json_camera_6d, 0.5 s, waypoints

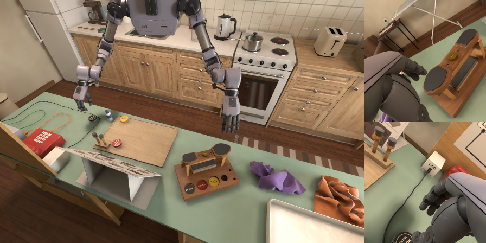R -623 -98 1152, 2 69 72, -28 70 -66, 37, tips 15 21 124, 23 73 126, 5 73 125, -11 41 66, -27 38 59. L 211 3 877, 1 69 72, 9 -72 69, 96, tips 15 12 123, 26 -105 124, 5 -106 125, -16 -106 122, -40 -102 103. Base. Camera 892, -1 -69 -72
{"right": {"position": [-0.623, -0.098, 1.152], "rotation": [0.959, 0.191, -0.208, -0.281, 0.695, -0.662], "gripper": 0.037, "thumb": [0.015, 0.021, 0.124], "index": [0.023, 0.073, 0.126], "middle": [0.005, 0.073, 0.125], "ring": [-0.011, 0.041, 0.066], "little": [-0.027, 0.038, 0.059]}, "left": {"position": [0.211, 0.003, 0.877], "rotation": [-0.995, -0.059, 0.075, 0.094, -0.719, 0.688], "gripper": 0.096, "thumb": [0.015, 0.012, 0.123], "index": [0.026, -0.105, 0.124], "middle": [0.005, -0.106, 0.125], "ring": [-0.016, -0.106, 0.122], "little": [-0.040, -0.102, 0.103]}, "base": [0.000, 0.000, 0.000]}

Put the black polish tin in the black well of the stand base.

{"right": {"position": [-0.623, -0.098, 1.153], "rotation": [0.959, 0.193, -0.206, -0.282, 0.696, -0.661], "gripper": 0.037, "thumb": [0.015, 0.020, 0.124], "index": [0.023, 0.073, 0.126], "middle": [0.005, 0.073, 0.125], "ring": [-0.011, 0.040, 0.066], "little": [-0.028, 0.038, 0.059]}, "left": {"position": [0.211, 0.003, 0.876], "rotation": [-0.996, -0.060, 0.073, 0.094, -0.718, 0.690], "gripper": 0.096, "thumb": [0.015, 0.012, 0.123], "index": [0.026, -0.105, 0.124], "middle": [0.005, -0.106, 0.125], "ring": [-0.016, -0.106, 0.122], "little": [-0.040, -0.102, 0.103]}, "base": [-0.005, -0.009, -0.041]}
